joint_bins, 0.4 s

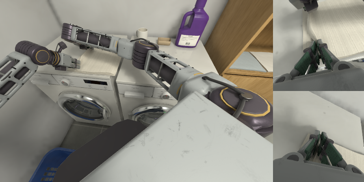R joints 80 16 -74 53 28 -81 73, 867 -226 36, 58 -47 -66, -60 -80 3, 6. L joints 74 22 -70 86 64 -60 17, 710 -74 36, 47 -50 -73, -70 -71 4, 6. Torso joints 191. Camera 87 -47 421, 50 -38 -78, -61 -79 0

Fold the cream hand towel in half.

130 124 126 122 128 125 122 12 127 127 131 125 135 128 127 9 128
